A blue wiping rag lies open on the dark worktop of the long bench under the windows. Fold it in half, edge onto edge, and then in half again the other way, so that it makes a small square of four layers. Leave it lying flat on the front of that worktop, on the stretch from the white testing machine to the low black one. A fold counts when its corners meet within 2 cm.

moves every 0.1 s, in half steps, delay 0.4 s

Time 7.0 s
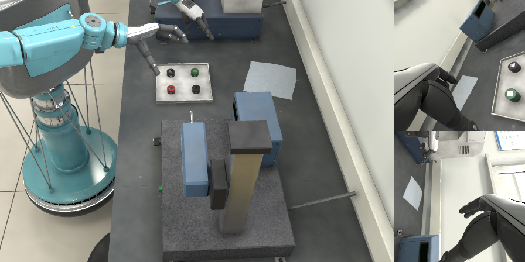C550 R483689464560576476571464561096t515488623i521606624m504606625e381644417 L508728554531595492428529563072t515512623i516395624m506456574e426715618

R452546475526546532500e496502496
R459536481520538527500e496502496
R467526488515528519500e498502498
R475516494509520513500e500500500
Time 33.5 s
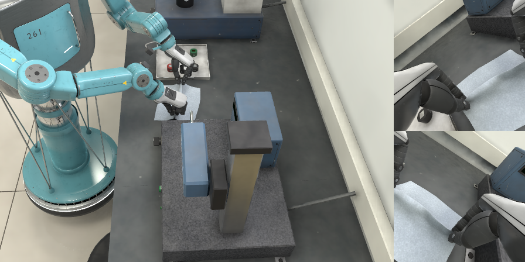C550 R489753480500598517599502490000t515537625i517551625m506544566e399690444 L493752518495598482401497510000t515461626i516447626m506455565e434732587

Rt500508498
hold
R502496500500500496500 L502498500500500498500
R506482500499500486500 L506484500499500488500
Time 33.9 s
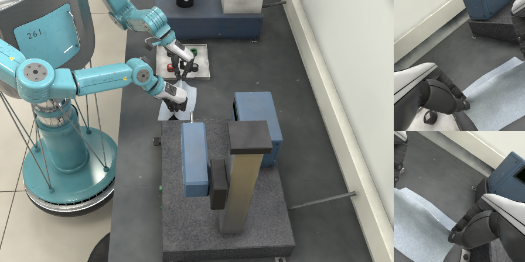C550 R489750480499598517599503490000t515536625i517550625m506544568e400688443 L493749518495598482401497510000t515461626i516447626m506455565e436732586

R508470499498500476500 L508470499498500476500
R510464499498500472500i501494498 L510464499498500472500
R510464499498500470500 L512464497496502470500
R514466501498500468500e482512479 L514468497496500468500
R514470501495500464500t500509498e481522485 L516472499495500464500
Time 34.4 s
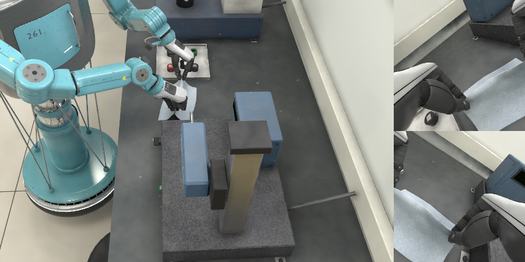C550 R490747480506598517599496490000t515536625i517550625m506544568e398689440 L494747518501598482401503510000t515461626i516447626m506455565e435732587

R516474499495500462500 L518474499495500462500
R516478499497500464500 L514478499496500466500
R510488497498500478500i501493498 L508488499499500480500
Rt501510497 L504498498499500492500
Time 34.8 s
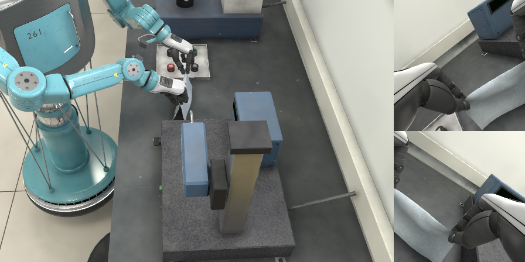C550 R493739479528595515596473490000t515536625i517550625m506544568e394692436 L497739518523595480404526510000t515461626i516447626m506455565e433732591

Rt501509498
hold
hold
hold
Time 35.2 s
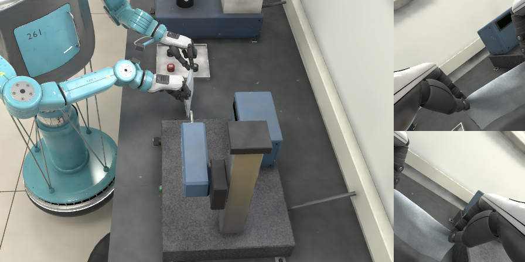C550 R497735479546588513589454491000t515537626i517551625m506544568e391697436 L501735518541588478411544510000t515461626i516447626m506455565e430731593

hold
hold
hold
hold
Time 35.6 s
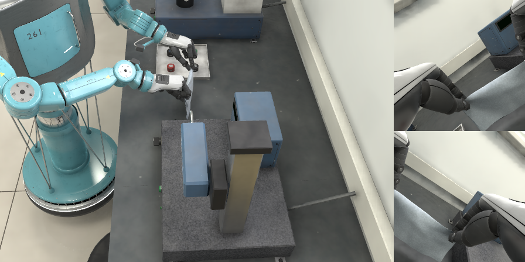C550 R497735479547587513588454491000t515538626i517552626m506544568e391697436 L501735517542588478411545510000t515461626i516447626m506455565e429731593

hold
hold
hold
hold
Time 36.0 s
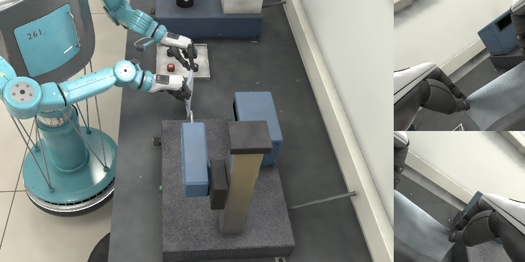C550 R497735479547588513588454491000t515538626i517552626m506544568e391697436 L501735517542588478411545510000t515461626i516447626m506455565e429731593

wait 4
R492512501 L490510501
R484524499 L482522499
R478528498 L476526500e477498512
R476526498498500500500 L474526500
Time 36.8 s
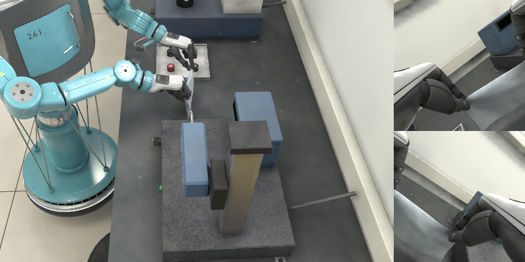C550 R497735479547588513588454491000t515538626i517552626m506544568e391697436 L501735517542588478411545510000t515461626i516447626m506455565e429731593

R472526502 L472526500
R470526502 L472526500
R470526500500500502500 L470524500500500502500
R472526500 L470524502
